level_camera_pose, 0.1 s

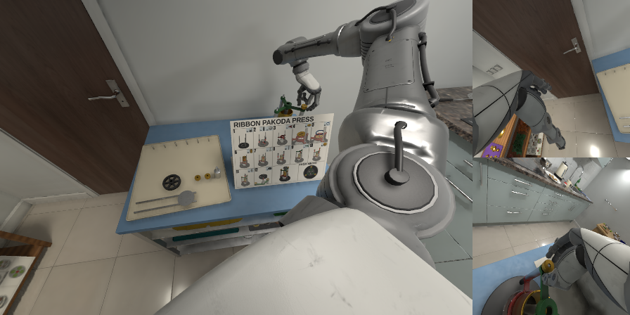R 323 417 662, 0 100 -1, 67 0 -74, 34, tips 14 25 134, 26 76 135, 7 75 135, -11 44 66. L -560 176 175, 0 100 0, 57 0 -82, 104, tips 9 10 133, 25 -112 135, 7 -113 135, -11 -113 131. Base. Head -35 50. Camera 641, 0 77 63, 100 0 0
R581604415500600499567500426034t500500500i500500500m500500500r500500500 L360544294500600500557500418104t500500500i500500500m500500500r500500500 B500500500 E500500

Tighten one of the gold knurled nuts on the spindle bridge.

R581604416500600499567500426034r500500504
